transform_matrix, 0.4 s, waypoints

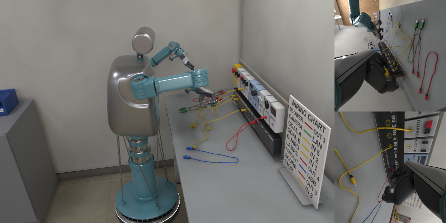R 449 -132 142, 1 -67 -74, 100 2 0, 12, tips 18 28 106, 17 66 108, 7 43 74. L 438 349 228, 68 1 -74, -1 100 0, 12, tips 17 -28 106, 17 -66 108, 6 -44 74. Base. Camera 143 -1714 921, 3 90 -44, 99 -8 -9
right matrix: -0.011 1.000 0.014 0.449 0.740 0.017 -0.672 -0.132 -0.672 0.003 -0.741 0.142; gripper: 0.012; thumb: 0.018 0.028 0.106; index: 0.017 0.066 0.108; middle: 0.007 0.043 0.074
left matrix: -0.737 -0.014 0.675 0.438 -0.012 1.000 0.008 0.349 -0.675 -0.002 -0.738 0.228; gripper: 0.012; thumb: 0.017 -0.028 0.106; index: 0.017 -0.066 0.108; middle: 0.006 -0.044 0.074
base: 0.000 0.000 0.000

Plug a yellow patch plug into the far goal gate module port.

right matrix: 0.087 0.993 -0.079 0.437 0.739 -0.117 -0.664 -0.131 -0.668 -0.001 -0.744 0.013; index: 0.018 0.066 0.108; middle: 0.007 0.044 0.073
left matrix: -0.737 -0.013 0.676 0.438 -0.011 1.000 0.007 0.349 -0.676 -0.002 -0.737 0.228; index: 0.017 -0.066 0.107
